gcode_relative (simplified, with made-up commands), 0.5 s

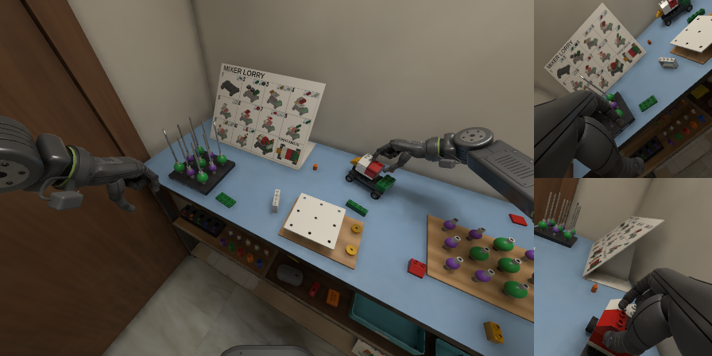R 600 -348 107, 6 44 -89, 73 59 34, 21, tips 13 16 104, 13 61 105, 5 38 53, -8 35 47, -18 35 43. L 392 249 203, 0 0 -100, -87 50 0, 28, tips 12 -11 104, 12 -68 105, 5 -36 62, -8 -33 55, -18 -32 50. Base. Head 0 46. Camera 134 0 526, 70 0 -72, 0 -100 0

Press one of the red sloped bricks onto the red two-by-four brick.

T1 G91 G1 X0.1 Y-0.4 Z6.7 A0.0 B0.0 C0.0 S23.6
T1 M100 (index) 0.0 1.1 0.0
T1 M100 (middle) 0.0 -1.0 7.6
T1 M100 (ring) 0.1 -0.2 4.3
T1 M100 (little) -0.2 -1.5 2.9
T2 G91 G1 X0.0 Y0.0 Z0.0 A0.0 B0.0 C0.0 S28.2
